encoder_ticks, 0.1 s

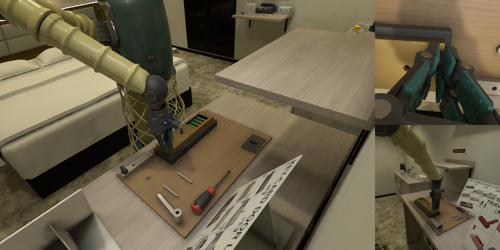R joints 124 28 39 107 -65 -53 46, 717 -132 86, -1 1 -100, 18 -98 -1, 8. Torso joints 605. Base. Camera 1304 -265 620, -74 29 -61, 42 90 -9
3458,2368,2497,3264,1310,1442,2573,8,605,0,0,2048

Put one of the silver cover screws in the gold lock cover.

3489,2338,2446,3269,1342,1483,2866,0,606,0,0,2048
